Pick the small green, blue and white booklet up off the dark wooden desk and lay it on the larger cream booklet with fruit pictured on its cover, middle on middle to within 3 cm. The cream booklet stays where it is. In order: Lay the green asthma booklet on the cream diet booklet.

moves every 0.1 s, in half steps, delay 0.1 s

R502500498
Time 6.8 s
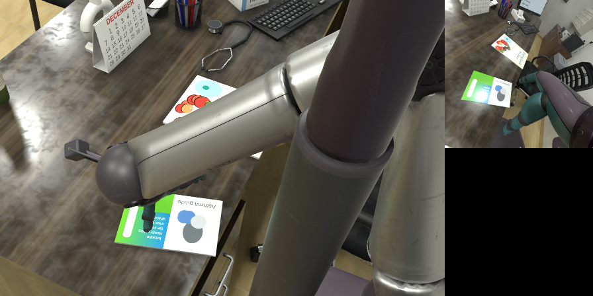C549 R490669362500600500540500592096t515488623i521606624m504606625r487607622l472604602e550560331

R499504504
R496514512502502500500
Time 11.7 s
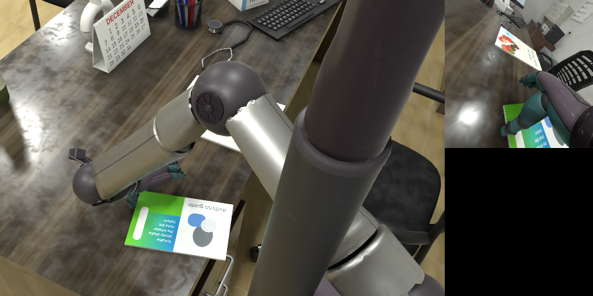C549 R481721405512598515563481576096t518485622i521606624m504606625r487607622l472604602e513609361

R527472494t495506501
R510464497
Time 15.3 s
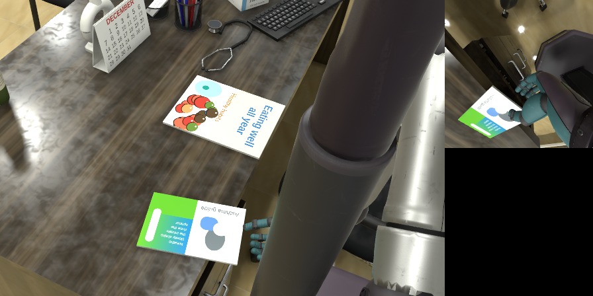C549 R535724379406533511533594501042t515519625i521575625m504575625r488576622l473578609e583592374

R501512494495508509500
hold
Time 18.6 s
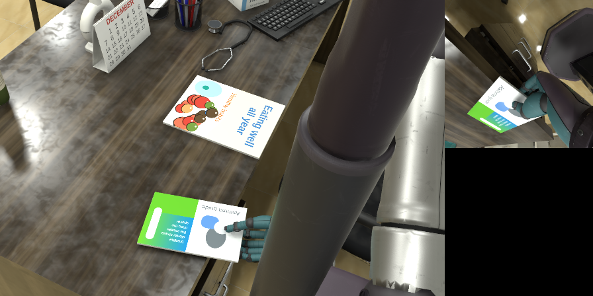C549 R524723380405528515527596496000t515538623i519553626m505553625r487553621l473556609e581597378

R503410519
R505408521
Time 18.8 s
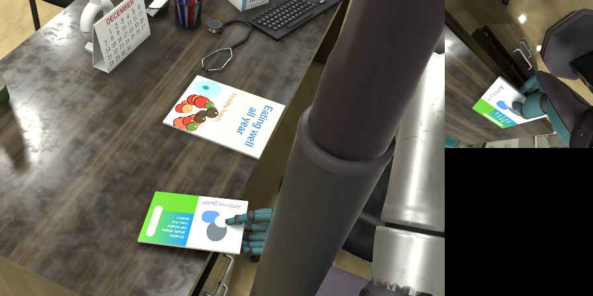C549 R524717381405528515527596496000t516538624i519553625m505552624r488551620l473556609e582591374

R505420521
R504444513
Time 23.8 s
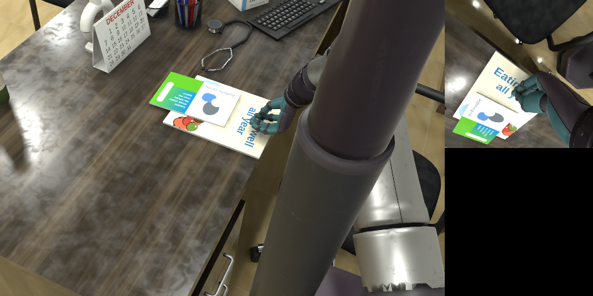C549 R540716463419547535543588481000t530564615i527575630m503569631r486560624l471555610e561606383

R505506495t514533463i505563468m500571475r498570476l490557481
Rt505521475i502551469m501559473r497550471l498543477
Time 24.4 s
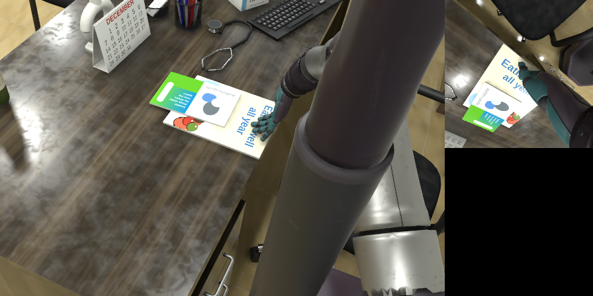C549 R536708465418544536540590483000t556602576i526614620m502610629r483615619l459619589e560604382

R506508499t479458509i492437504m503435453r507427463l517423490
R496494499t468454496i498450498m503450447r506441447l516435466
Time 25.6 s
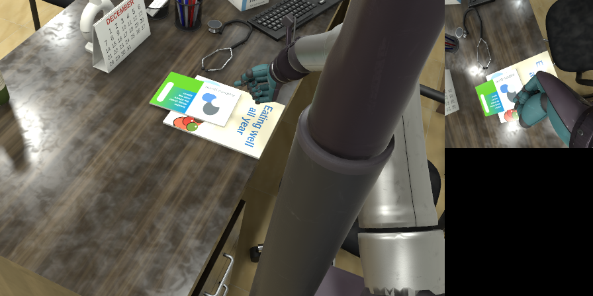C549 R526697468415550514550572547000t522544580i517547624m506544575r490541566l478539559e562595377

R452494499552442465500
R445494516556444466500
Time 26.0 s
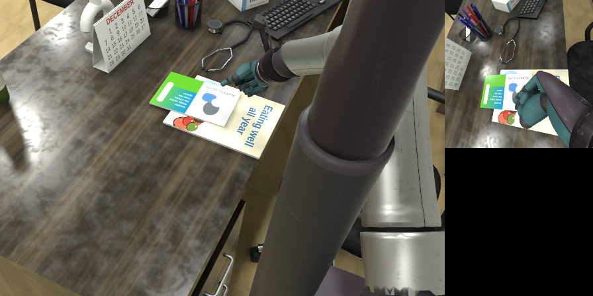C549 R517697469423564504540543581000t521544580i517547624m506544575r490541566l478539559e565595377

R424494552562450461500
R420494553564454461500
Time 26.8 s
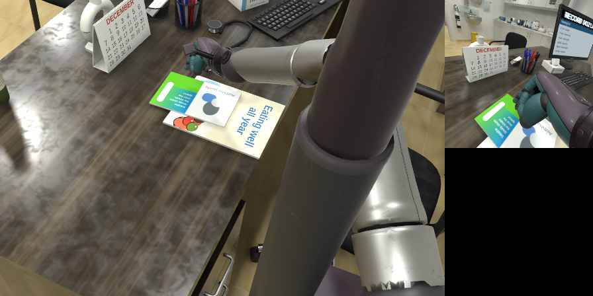C549 R493698484456586525494469595000t521544580i517547624m506544574r490541566l478539559e561610384

R418540533546486464500e404582504
R416546532543490466500
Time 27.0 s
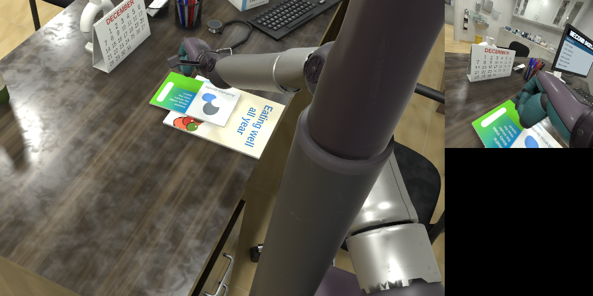C549 R487701487464587534485458590000t521544580i517547624m506544574r490541566l478539559e555615385

R423544529541494470500
R436536523534498475500
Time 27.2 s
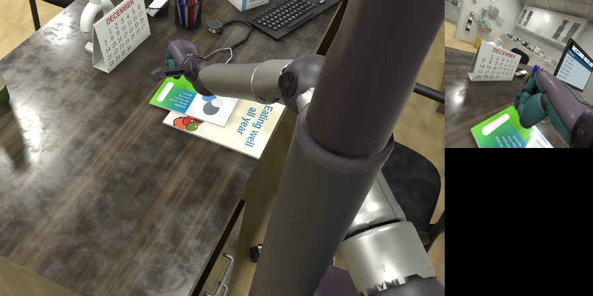C549 R480705491471585544478449583000t521544580i517547624m506544574r490541566l478539559e547622385

R456522514527500482500
R475510506
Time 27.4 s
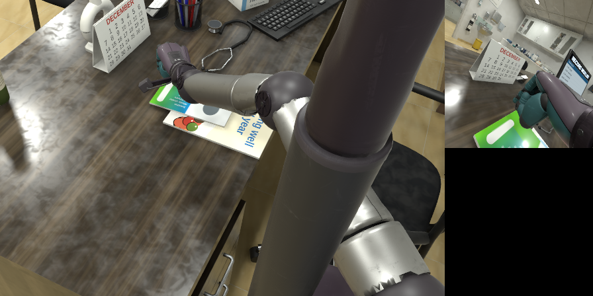C549 R475708493477582552473443578000t521544580i517547624m506544574r490541566l478539559e538630384

hold
hold
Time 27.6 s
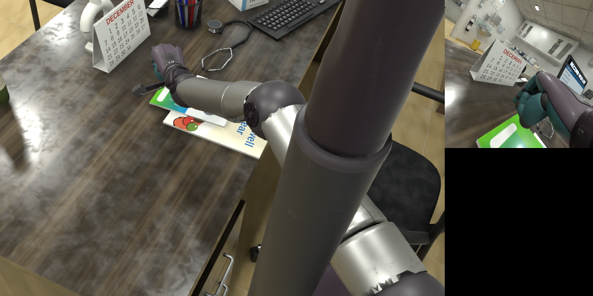C549 R473709494479581555471441575000t521544580i517547624m506544574r490541566l478539559e534634383

hold
hold
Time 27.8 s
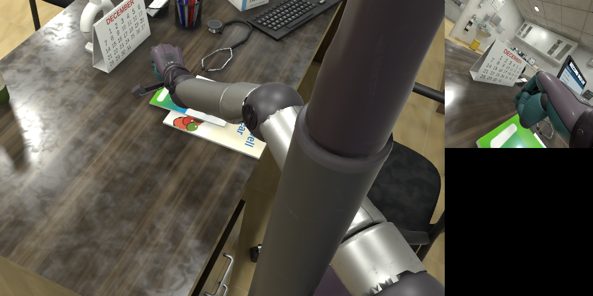C549 R473709494479580556471441575000t521544580i517547624m506544574r490541566l478539559e534635383

hold
hold
R503496496
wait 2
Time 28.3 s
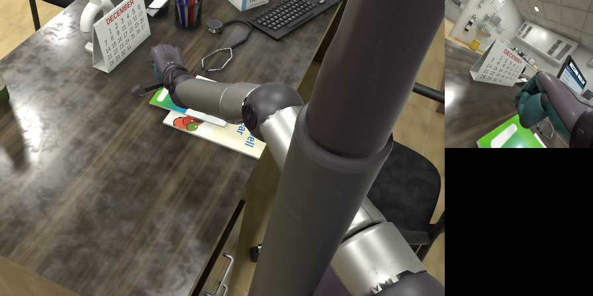C549 R473709494479580556471441575000t521544580i517547624m506544574r490541566l478539559e534635382

hold
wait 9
R505518497
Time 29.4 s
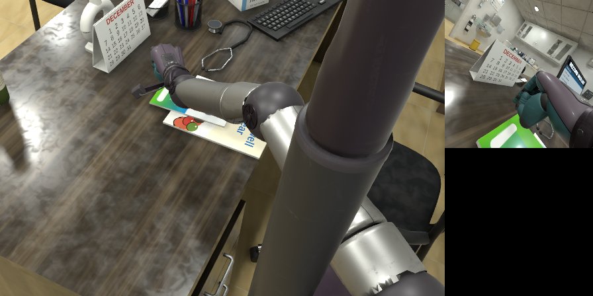C549 R473709494479580556471441575000t521544580i517547624m506544574r490541566l478539559e534635383

R508538499
R510558499
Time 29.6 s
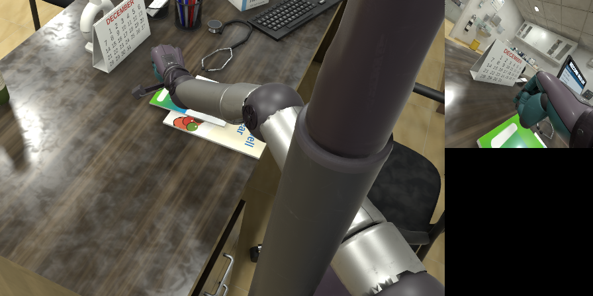C549 R473710494479580556471441575000t521544580i517547624m506544574r490541566l478539559e534635383

R508562501
R506552499
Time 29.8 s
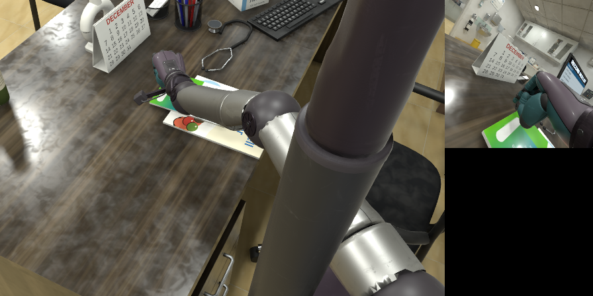C549 R474715494479581556471441575000t521544580i517547624m506544574r490541566l478539559e534640383

R505536497
R509516493
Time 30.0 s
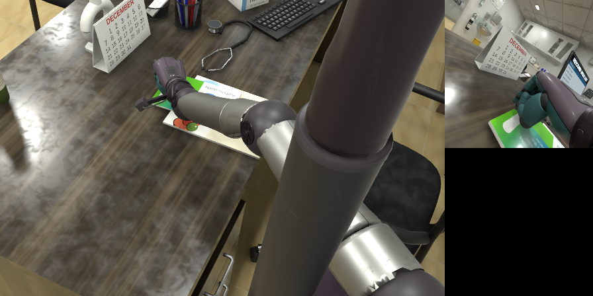C549 R474720494479581556471441575000t521544580i517547624m506544574r490541566l478539559e534645383

R516506486
R531500478
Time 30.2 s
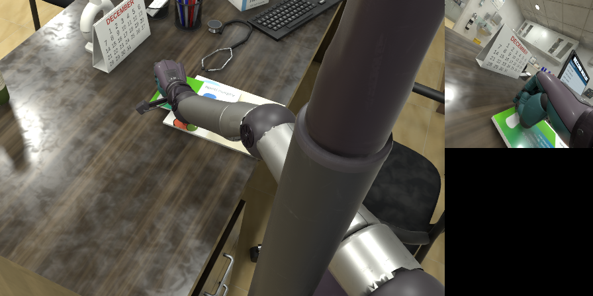C549 R475722494479580556471441575000t521544580i517547624m506544574r490541566l478539559e534647383

R543498472
R551496467
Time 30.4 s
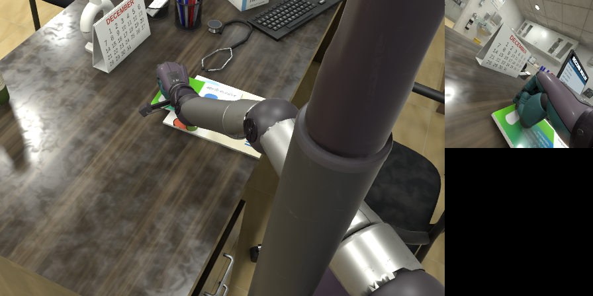C549 R477722492479580556471440575000t521544580i517547624m506544574r490541566l478539559e535644383

R552496463
R554496461
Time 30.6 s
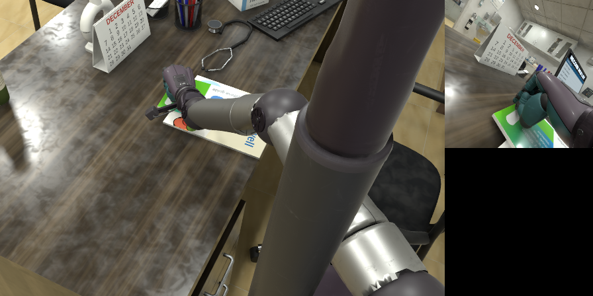C549 R482722490479580556472440575000t521544580i517547624m506544574r490541566l478539559e538640384

R554498461
R554498463
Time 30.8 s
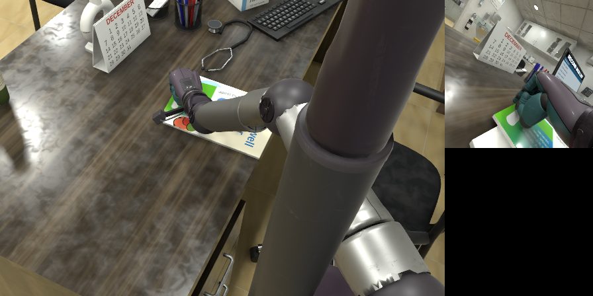C549 R486722487479580556472440575000t521544580i517547624m506544574r490541566l478539559e541635385

R552498465
R543498472
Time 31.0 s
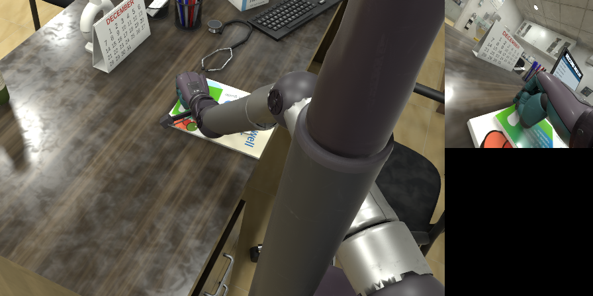C549 R491722484479580556472440575000t521544580i517547624m506544574r490541566l478539559e544631386

R532498476
hold
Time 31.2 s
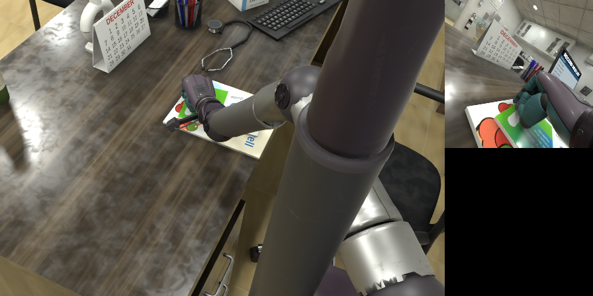C549 R494722481479580556472440575000t521544580i517547624m506544574r490541566l478539559e546629386

R507496493
R500478498
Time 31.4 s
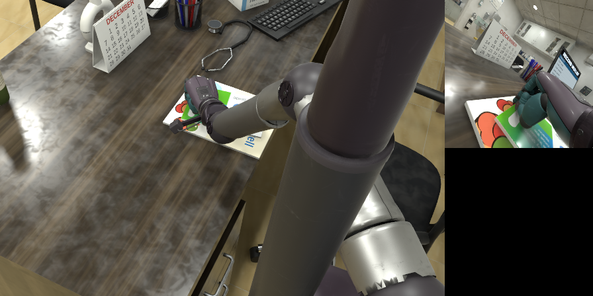C549 R495722480479580556472440575000t521544580i517547624m506544574r490541566l478539559e547627387

R498464500
R498464500
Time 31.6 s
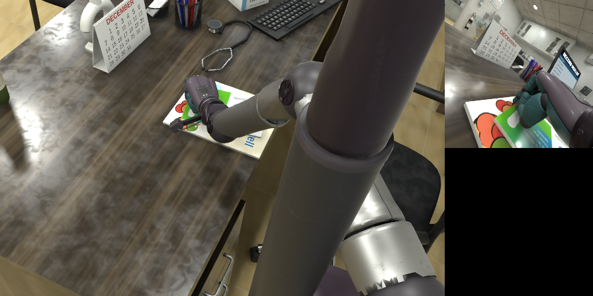C549 R495720480479580556472441575000t521544580i517547624m506544574r490541566l478539559e548627386

hold
hold
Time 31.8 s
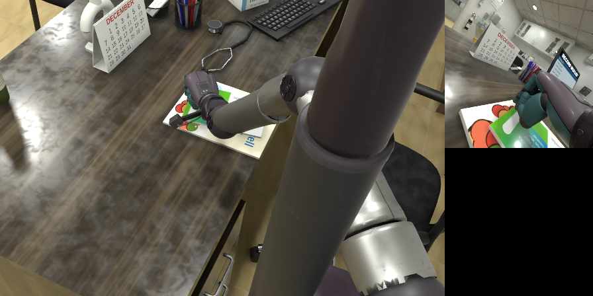C549 R495717481479580556472440575000t521544580i517547624m506544574r490541566l478539559e548624386

R500496498
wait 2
R500480498
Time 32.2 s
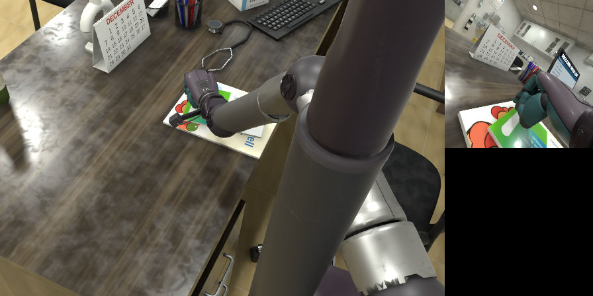C549 R495717481479580556472441575000t521544580i517547624m506544574r490541566l478539559e548623386

R503460494
R509434479498500500500
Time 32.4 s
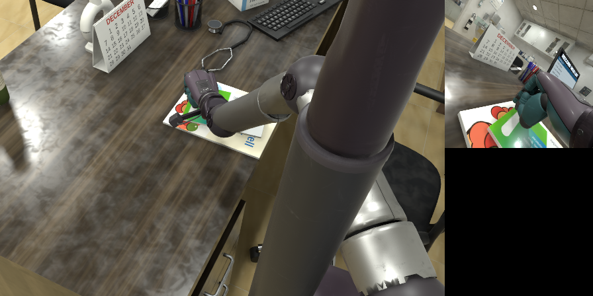C549 R495716481479580556471441575000t521544580i517547624m506544574r490541566l478539559e548623386

R518420460494500499500
R528416435490500497500
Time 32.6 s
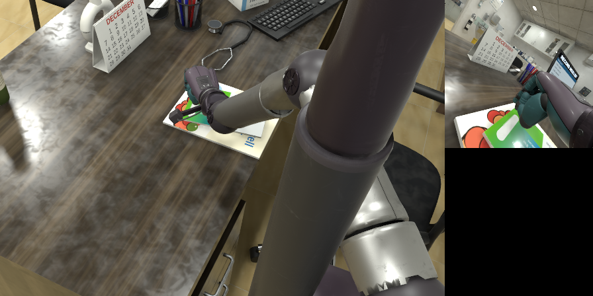C549 R495712480479581556471441575000t521544580i517547624m506544574r490541566l478539559e548618385

R536418418488500496500
R540422407487500494500
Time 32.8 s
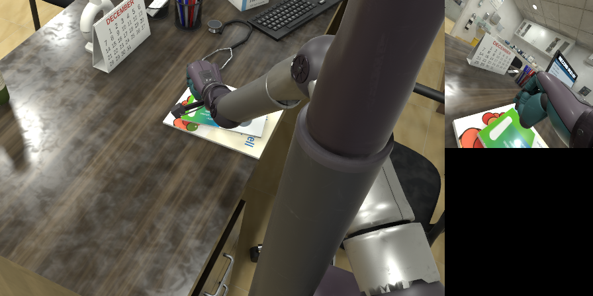C549 R497705475480582554471443577000t521544580i517547624m506544574r490541566l478539559e550609382

R540426405485500494500
R534438418487500494500
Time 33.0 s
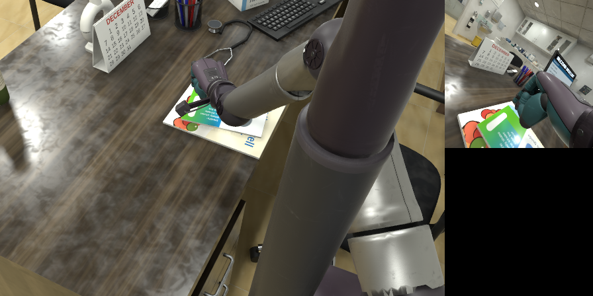C549 R501698468481584551471446579000t521544580i517547624m506543574r490541566l478539559e552599378

R528452435490500497500
R518472460
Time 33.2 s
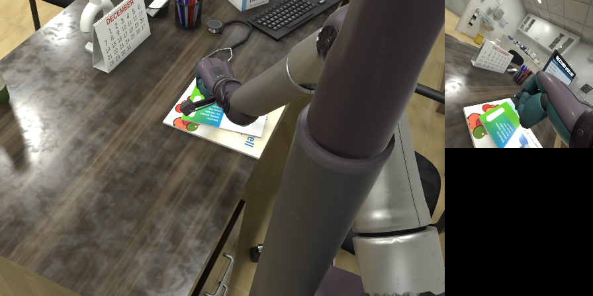C549 R504693460482586547470449581000t521544580i517547624m506543574r490541566l478539559e554590373

R509486479496500499500
hold
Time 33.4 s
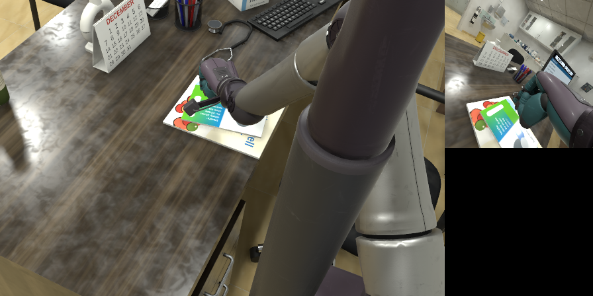C549 R505690456483587546469451582000t521544580i517547624m506543574r490541566l478539559e555586370

hold
hold
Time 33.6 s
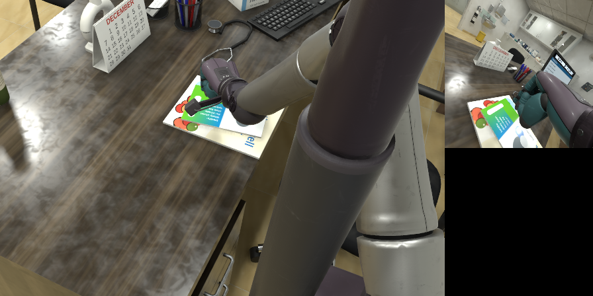C549 R506689455483588545469452582000t521544580i517547624m506544574r490541566l478539559e555585369

Rt500500502i499504501
Rt499498517i498518504m500501510r500499505l500500501
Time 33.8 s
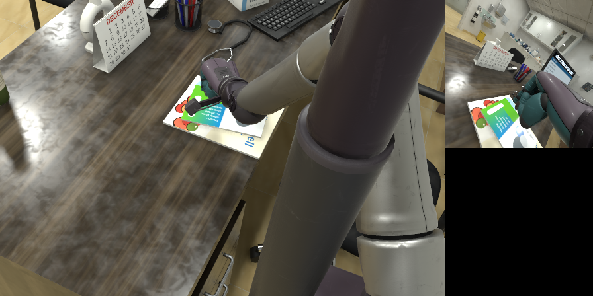C549 R506689455483588545469452582000t521544580i517547624m506544574r490541566l478539559e555585369

Rt497481538i498536504m498513533r499500524l501497514
Rt495454541i502548501m498543548r498526550l499510539
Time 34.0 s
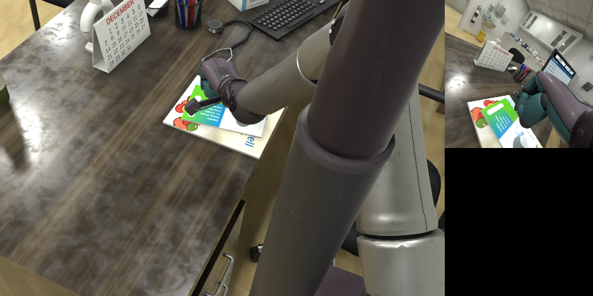C549 R506689455483588545469452582000t521544590i516555626m506543580r490540569l478538560e555585369

Rt495450526i504542497m498558539r498554550l495543547
Rt497463508i503524497m498551518r498564530l493565529
